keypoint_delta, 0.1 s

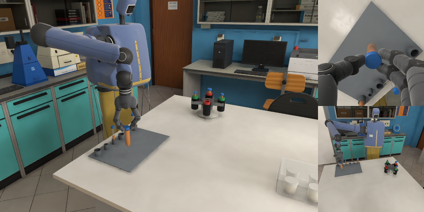R -177 579 1146, -1 100 -1, -100 -1 -8, 21, tips 0 -21 176, 15 23 178, -15 22 178. Base. Camera 1666, -1 38 93, 100 2 0

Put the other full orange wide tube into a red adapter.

R551485543486499501516500503t500524489i500478492m500480493 B500500500
